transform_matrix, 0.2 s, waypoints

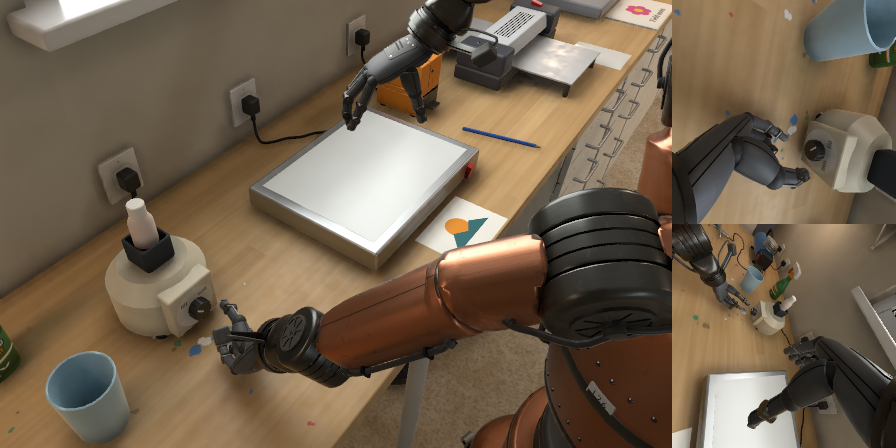R 425 -268 256, 0 0 -100, 100 0 0, 81, tips 13 -10 103, 18 89 104, 3 89 105, -11 90 102. L 674 -104 54, 44 -89 -12, -24 -24 94, 30, tips 13 -10 105, 13 -69 105, 5 -37 63, -8 -34 56. Camera 586 385 682, -10 -72 -68, -99 14 0
right matrix: -0.001 1.000 0.000 0.425 1.000 0.001 0.000 -0.268 0.000 0.000 -1.000 0.256; gripper: 0.081; thumb: 0.013 -0.010 0.103; index: 0.018 0.089 0.104; middle: 0.003 0.089 0.105; ring: -0.011 0.090 0.102
left matrix: 0.866 -0.237 0.440 0.674 0.386 -0.242 -0.890 -0.104 0.318 0.941 -0.118 0.054; gripper: 0.030; thumb: 0.013 -0.010 0.105; index: 0.013 -0.069 0.105; middle: 0.005 -0.037 0.063; ring: -0.008 -0.034 0.056

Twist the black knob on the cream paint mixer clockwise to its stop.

right matrix: 0.000 1.000 0.000 0.425 1.000 0.000 0.000 -0.268 0.000 0.000 -1.000 0.256
left matrix: 0.867 -0.238 0.438 0.675 0.384 -0.243 -0.891 -0.105 0.319 0.940 -0.119 0.053; ring: -0.008 -0.034 0.055
